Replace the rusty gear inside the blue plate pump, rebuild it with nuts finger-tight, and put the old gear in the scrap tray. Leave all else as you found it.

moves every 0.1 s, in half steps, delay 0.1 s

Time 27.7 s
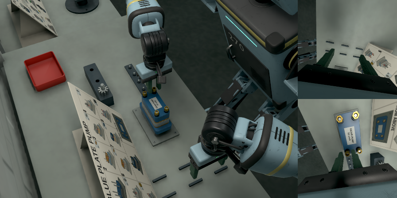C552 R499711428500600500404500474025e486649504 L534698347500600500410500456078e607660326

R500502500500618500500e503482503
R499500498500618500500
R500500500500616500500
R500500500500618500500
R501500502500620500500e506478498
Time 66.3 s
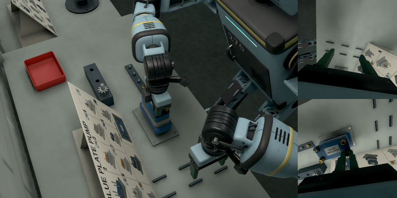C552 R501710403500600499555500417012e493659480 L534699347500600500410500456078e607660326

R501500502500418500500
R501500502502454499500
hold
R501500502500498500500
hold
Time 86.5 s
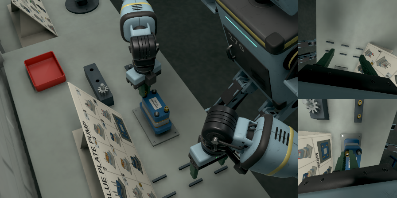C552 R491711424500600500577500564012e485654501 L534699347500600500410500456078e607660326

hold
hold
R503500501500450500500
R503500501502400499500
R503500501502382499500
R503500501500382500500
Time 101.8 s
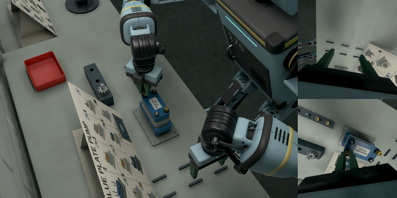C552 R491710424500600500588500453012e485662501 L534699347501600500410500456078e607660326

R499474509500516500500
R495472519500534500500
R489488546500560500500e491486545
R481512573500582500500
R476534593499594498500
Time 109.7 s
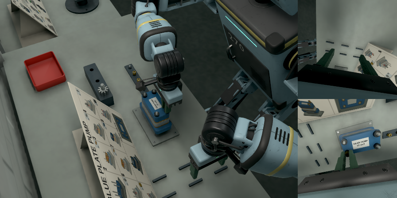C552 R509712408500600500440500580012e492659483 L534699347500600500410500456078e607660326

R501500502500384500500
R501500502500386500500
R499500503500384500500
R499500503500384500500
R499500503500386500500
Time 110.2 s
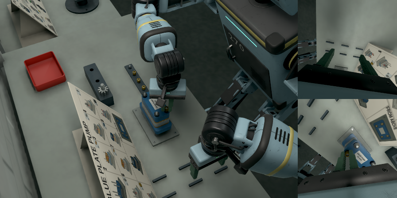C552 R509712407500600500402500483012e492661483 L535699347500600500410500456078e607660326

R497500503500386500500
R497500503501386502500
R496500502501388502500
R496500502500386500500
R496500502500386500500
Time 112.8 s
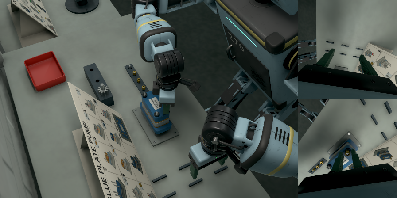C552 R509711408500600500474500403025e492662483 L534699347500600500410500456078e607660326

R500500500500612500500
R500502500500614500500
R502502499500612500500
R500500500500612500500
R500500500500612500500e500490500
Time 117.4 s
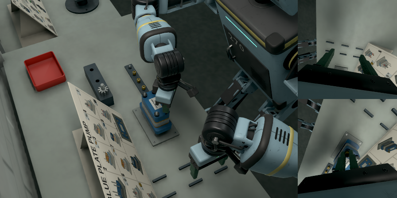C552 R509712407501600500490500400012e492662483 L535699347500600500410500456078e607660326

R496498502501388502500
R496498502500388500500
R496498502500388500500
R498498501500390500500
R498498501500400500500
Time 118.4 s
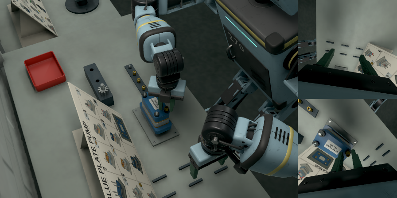C552 R509711408500600500598499480025e492663483 L534699347500600500410500456078e607660326

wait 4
R502502499
hold
hold
hold
R498500501500548500500
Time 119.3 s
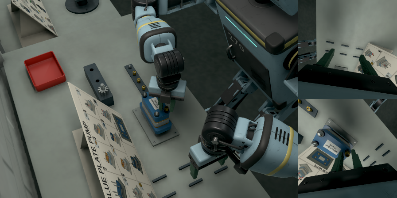C552 R509712407500600500598500480025e492664483 L534699347500600500410500456078e607660326

R498500501500596500500e500490500
R500500500500612500500
R502500499500610500500
R500500500500612500500
R500498500500612500500
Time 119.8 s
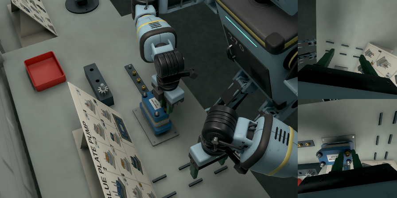C552 R509712407500600500537500407025e492662483 L534699347500600500410500456078e607660326

R498500501500614500500
R500500500500612500500
R500500500500612500500
R500500500500612500500
R500500500500610500500
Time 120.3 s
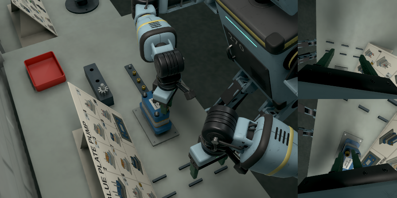C552 R509712408500600500436500423025e492662483 L534699347500600500410500456078e607660326

R500500500500614500500
R500500500500612500500
R500500500500612500500
R500498500500614500500
R500498500500612500500e501488502
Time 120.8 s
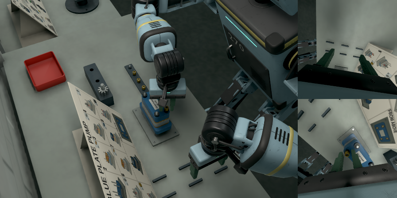C552 R509711408500600500402500519025e492661483 L534699347500600500410500456078e607660326

R500500500500612500500
R500500500500612500500
R501500502500614500500
R500498500500612500500
R500500500500612500500
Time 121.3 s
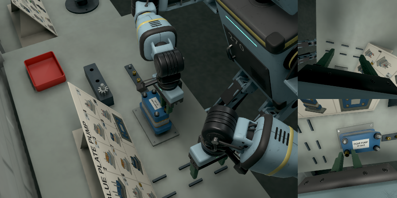C552 R509711408500600500470500595025e492659483 L534699347501600500410500456078e607660326

R500500500500612500500
R500498500500610500500
R500500500500598500500
R500500500500582500475
R500500500500550500500
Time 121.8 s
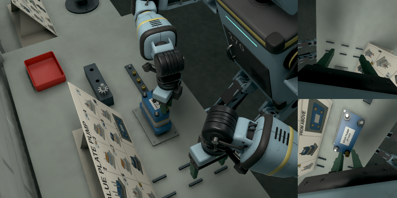C552 R509711408500600500560500580022e492658483 L534699347500600500410500456078e607660326

hold
R502500499502502499500
hold
hold
R500500500500452500500
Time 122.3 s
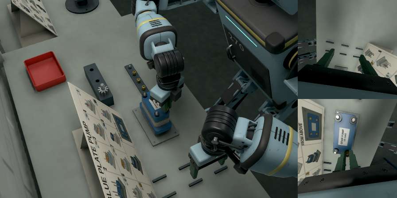C552 R509711408500600501566500575012e492657483 L534699347500600500410500456078e607660326

R500500500500404500500
R500500500499388498500
R500500500499390498500
R501500502500390500500
R501500502500388500500
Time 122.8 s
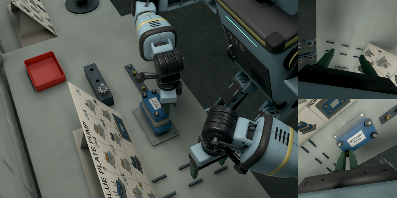C552 R509711408500600500474500597012e492659483 L534699347500600500410500456078e607660326

R501500502500388500500
R501500502500386500500
R501500502500386500500
R499500503500388500500
R500500504500388500500
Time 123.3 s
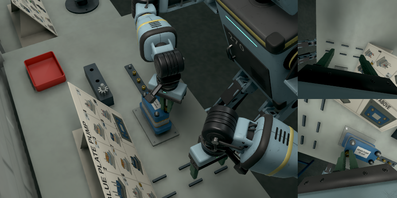C552 R509711407500600500403500524012e492661482 L535699347500600500410500456078e607660326

R500500504500386500500
R498500505500386500500
R497500503501386502500
R497500503501388502500
R497500503501390502500
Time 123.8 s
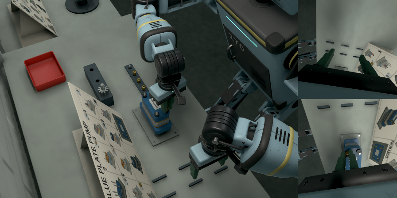C552 R509711407500600499432500426012e492662483 L535699347500600500410500456078e607660326

R497500503501386502500
R497500503501388502500
R496500502500388500500
R496500502500388500500
R496500502501388502500
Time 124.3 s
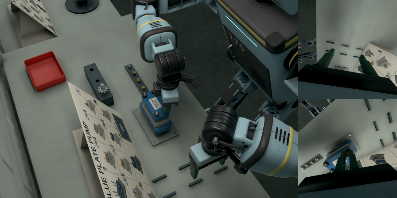C552 R509711407500600499532499405012e492663483 L535699347500600500410500456078e607660326

R496500500501386502500
R496500500501390502500
R497500499500400500500
R497500499500416500514
R497500499500450500513
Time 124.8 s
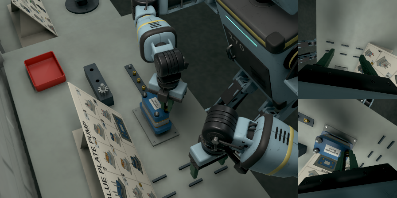C552 R509711408501600500594499466012e492663483 L535699347500600500410500456078e607660326

hold
R500500500500498500500
hold
hold
R500500500500548500500
R500500500501594502500e500490500
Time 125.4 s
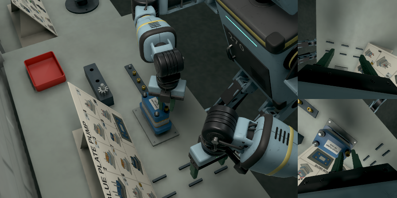C552 R509711408501600500594499465025e492663483 L534699347500600500410500456078e607660326

R500500500501610502500
R500500500500612500500
R500500500498612501500
R500500500500614500500
R500500500500612500500
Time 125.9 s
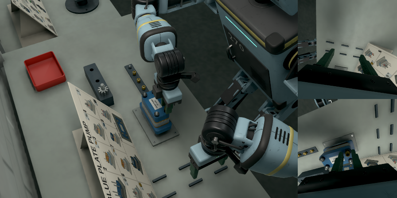C552 R509711408500600500517500401025e492662483 L534699347500600500410500456078e607660326

R500500500500612500500
R500500500500612500500
R500500500500612500500
R500500500498614501500
R500500500498614501500
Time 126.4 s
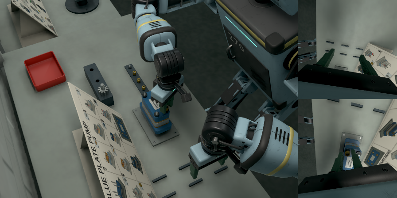C552 R509711408500600500421500439025e492661483 L534699347500600500410500456078e607660326

R500500500500612500500
R500500500500612500500
R500500500500612500500e501486502
R500500500500612500500
R499498498500614500500
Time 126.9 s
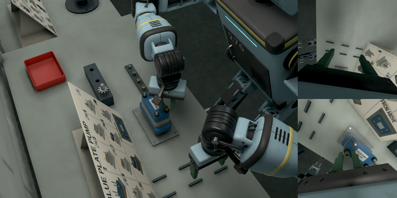C552 R509711408500600500408500539025e492659483 L534698347500600500410500456078e607660326

R500500500500612500500
R500500500500614500500
R500500500500612500500
R500500500500612500500
R500500500500614500500
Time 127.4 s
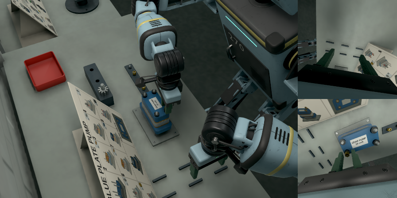C552 R509711408500600500490500599025e492658483 L534699347500600500410500456078e607660326

R501500502500612500500
R500500500500600500500
R500500500500584500475
R500500500500550500500
R500500500500518500500
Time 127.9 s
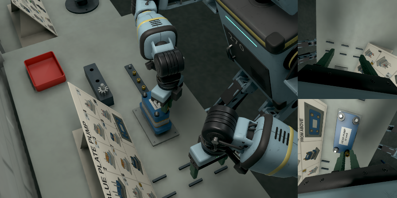C552 R509711408500600500566500575013e492657483 L534699347500600500410500456078e607660326

hold
hold
hold
R500500500500452500500
R500500500500404500500
R500500500500388500500
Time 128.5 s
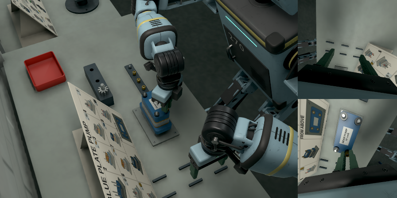C552 R509711408500600500536500593012e492658483 L534699347500600500410500456078e607660326

R500500500500390500500
R500500500500388500500
R501500502500388500500
R501500502500388500500
R501500502502386499500
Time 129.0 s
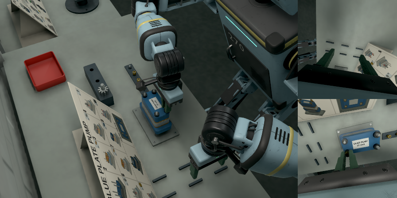C552 R509711408500600500436500577012e492660483 L534699347500600500410500456078e607660326

R501500502500386500500
R502500504500384500500
R500500504500384500500
R500500504502386499500
R500498504503386501500
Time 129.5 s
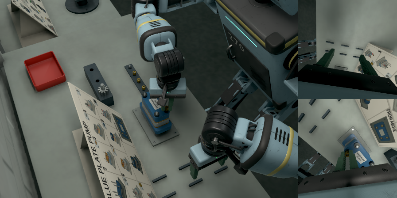C552 R509711407500600500402500479012e492661483 L535699346500600500410500456078e607660326

R499498503501388502500
R499498503500388500500
R499498503500388500500
R497498503500388500500
R497498503500388500500
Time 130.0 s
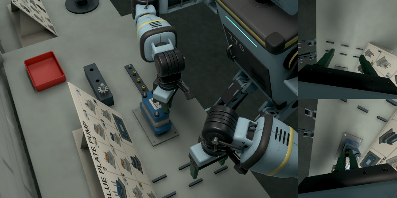C552 R509711407500600500471500404012e492662483 L535699347500600500410500456078e607660326

R497500503501388502500
R496500502501386502500
R496500502500388500500
R498500501500388500500
R498500501500390500500
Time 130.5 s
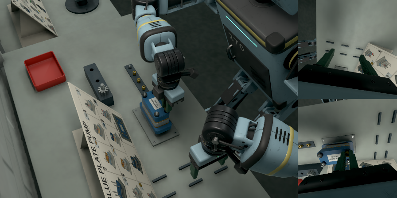C552 R509711407500600500570500429012e492663483 L535699347500600500410500456078e607660326

R498500501500402500500
R498500501500420500514
R498500501500452500513
hold
hold
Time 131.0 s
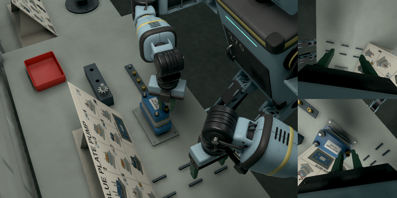C552 R509711408501600500598500480025e492663483 L534699347500600500410500456078e607660326

hold
hold
R500500500500548500500
R500500500500594500500e500490500
R500500500500610500500
R500500500500612500500
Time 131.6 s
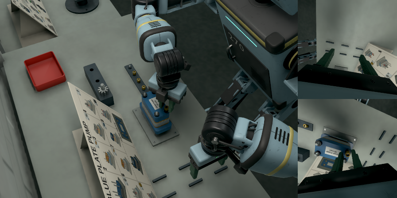C552 R509711408500600500572500431025e492662483 L534699347500600500410500456078e607660326

R500498500500614500500
R500498500500614500500
R500500500500612500500
R500502500500612500500
R500500500500612500500
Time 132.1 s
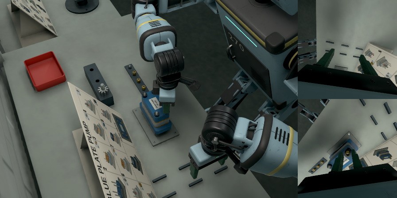C552 R509711408500600500474500404025e492662483 L534699347500600500410500456078e607660326

R499500498500612500500
R499500498500612500500
R500500500500614500500
R501498502500612500500
R500500500500612500500
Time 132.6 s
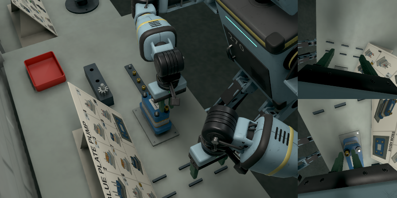C552 R509710408500600500403500477025e492661483 L534699347500600500410500456078e607660326

R500500500500612500500
R500500500500612500500e501488497
R500500500500612500500
R500500500500612500500
R500500500500612500500
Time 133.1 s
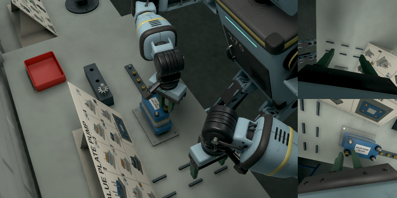C552 R509711408500600500432500574025e492659483 L535699347500600500410500456078e607660326

R500500500500612500500
R500500500500614500500
R501500502500614500500
R501500502500612500500
R500500500500600500500
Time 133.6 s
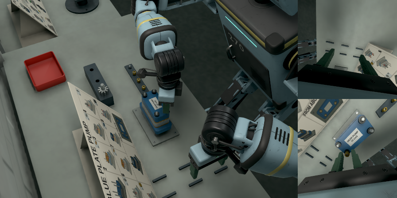C552 R509711408500600500532500595025e492658483 L534699347500600500410500456078e607660326

R499500498500582500475
R501500497500550500500
hold
hold
hold
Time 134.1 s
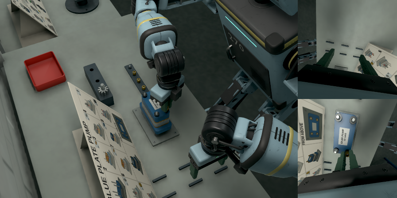C552 R509711408500600500566500575012e492657483 L534699347500600500410500456078e607660326

hold
R500500500500454500500
R500500500500406500500
R500500500500390500500
R502500499500390500500
R500500500502388499500
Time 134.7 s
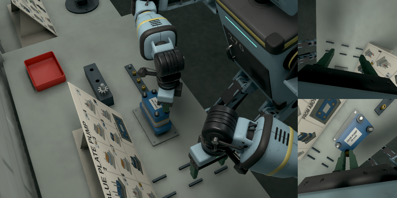C552 R509711408500600500496500600012e492658483 L534699347500600500410500456078e607660326

R501500502502390499500
R501500502500390500500
R501500502500388500500
R501500502500388500500
R501500502500388500500
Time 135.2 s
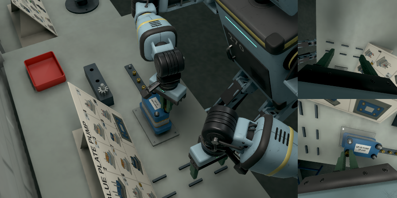C552 R509711407500600500411500545012e492660482 L534699347500600500410500456078e607660326

R502500504500390500500
R502500504500388500500
R500500504502386499500
R499500503502388499500
R499500503500390500500e500496500
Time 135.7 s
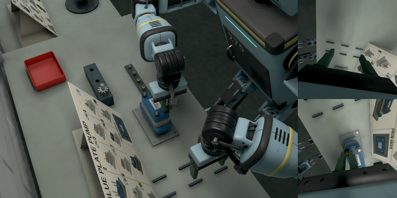C552 R509710407500600500417500445012e492662482 L535699347500600500410500456078e607660326

R499500503500388500500
R499500503501390502500
R499500503501390502500
R499500503500390500500
R498500501500388500500
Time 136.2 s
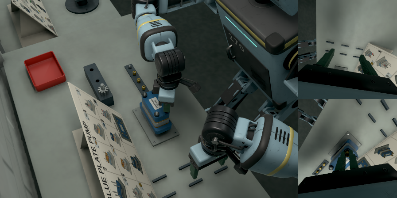C552 R509710407500600499507499400012e492662483 L535699347500600500410500456078e607660326

R498500501500390500500
R498500501500392500500
R498500501501400502500
R498500501501418502500
R498500501500454500500
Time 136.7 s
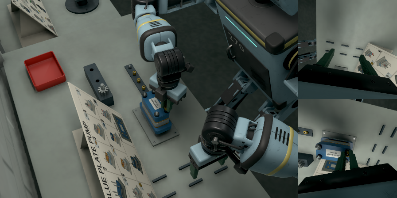C552 R509710408500600500585500448012e492662483 L535699347500600500410500456078e607660326

R500500500500486500500
hold
hold
R500492500
R499482503500502500500
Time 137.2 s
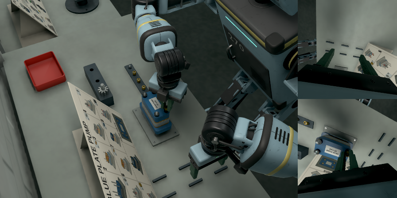C552 R509710408500600500588500453012e492662483 L534699347500600500410500456078e607660326

R496466510500512500500
R489458524500526500500
R473466555500546500500
R460484586500562500500
R451504605499568498500
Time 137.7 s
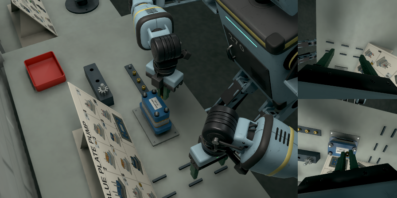C552 R504702419499600499568500427012e487658494 L535699346500600500410500456078e607660326

R451518610501568497500e470508610
R451526612502568499500e479510615
R451526612502570499500e488512616
R448530613502570499500
R449532610500568500500
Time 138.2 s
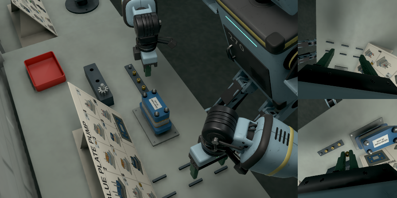C552 R490708450500600500509500400012e482662527 L535699347500600500410500456078e607660326

R448540609500570500500
R449546606502570499500
R453554600502568499500
R456564592500568500500e531520585
R466576573500570500500
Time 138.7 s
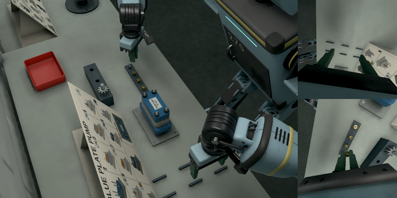C552 R477722479500600500445500417012e489669555 L534699347500600500410500456078e607660326

R477578549501568502500
R487564525501568502500
R495542509500564500500
R498524501500550500500
R500514500500532500500
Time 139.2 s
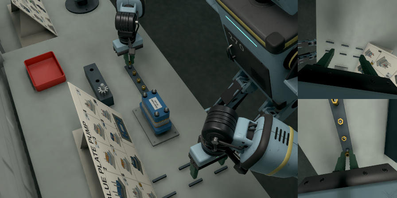C552 R473737486500600500409500458012e492674560 L534699347500600500410500456078e607660326

R500506500500516500500
hold
R499500498
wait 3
R500502500
R501508502
